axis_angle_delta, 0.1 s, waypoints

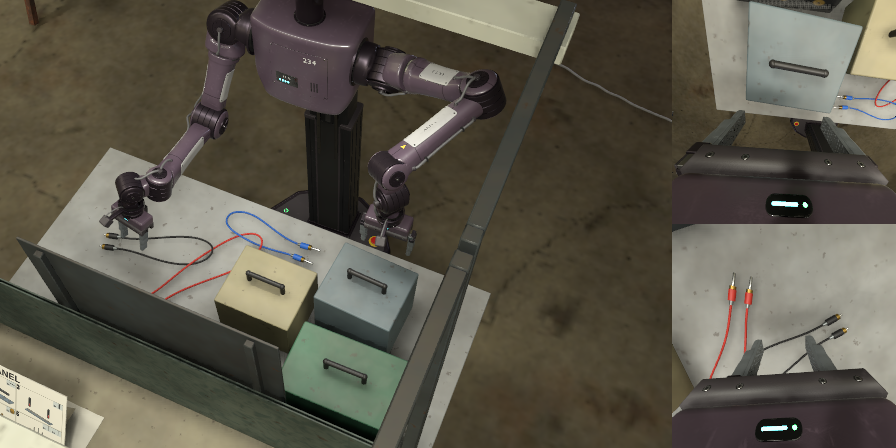R 581 -324 148, 20 -7 -98, -21 -98 2, 61. L 430 363 329, 0 0 -100, 0 -100 0, 110. Base. Camera 1430 621 2046, -50 -20 -85, -37 93 0

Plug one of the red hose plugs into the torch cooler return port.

right position: 2.4 3.1 -1.4; rotation: -0.12 -0.73 -0.67 3.3; gripper: 5.1
left position: 0.0 0.0 0.0; rotation: 0.20 -0.97 0.10 0.1
base: 0.1 -0.1 0.0
